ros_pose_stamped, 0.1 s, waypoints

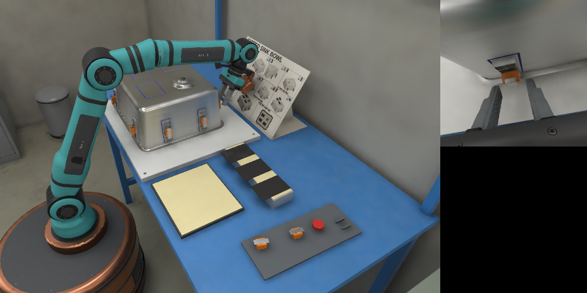R 725 -248 74, -47 11 -88, 24 97 -1, 36. Base. Camera -126 -1105 794, 55 56 -63, 71 -70 0
pose: {position: {x: 0.7248, y: -0.2483, z: 0.0740}, orientation: {x: -0.120, y: -0.961, z: -0.028, w: 0.246}}
gripper: {position: 0.0365}
base: {forward: 0.0000, left: 0.0000, turn_left: 0.000}

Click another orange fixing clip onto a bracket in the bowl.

pose: {position: {x: 0.7309, y: -0.2503, z: 0.0808}, orientation: {x: -0.120, y: -0.962, z: -0.027, w: 0.246}}
base: {forward: 0.0002, left: 0.0011, turn_left: 0.000}
